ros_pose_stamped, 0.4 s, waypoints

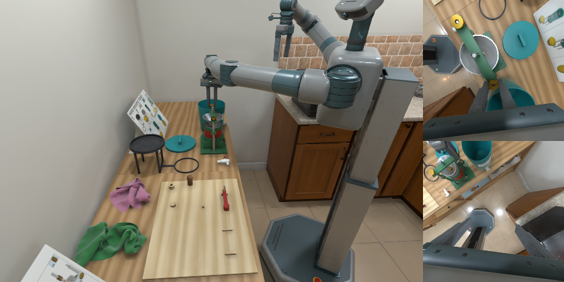R 396 -275 514, 0 0 -100, -19 -98 0, 128. L 733 -68 240, 0 0 -100, 98 18 0, 28. Base. Camera 93 1114 771, 41 -76 -51, -88 -47 -1
right_pose: {position: {x: 0.3956, y: -0.2748, z: 0.5144}, orientation: {x: 0.996, y: -0.095, z: 0.001, w: 0.001}}
right_gripper: {position: 0.1280}
left_pose: {position: {x: 0.7329, y: -0.0685, z: 0.2399}, orientation: {x: 0.639, y: 0.769, z: -0.001, w: 0.001}}
left_gripper: {position: 0.0284}
base: {forward: 0.0000, left: 0.0000, turn_left: 0.000}

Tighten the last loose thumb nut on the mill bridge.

right_pose: {position: {x: 0.3956, y: -0.2741, z: 0.5145}, orientation: {x: 0.996, y: -0.092, z: -0.001, w: 0.000}}
left_pose: {position: {x: 0.7333, y: -0.0678, z: 0.2398}, orientation: {x: 0.938, y: 0.346, z: -0.001, w: 0.000}}
left_gripper: {position: 0.0000}
base: {forward: -0.0003, left: 0.0002, turn_left: 0.000}
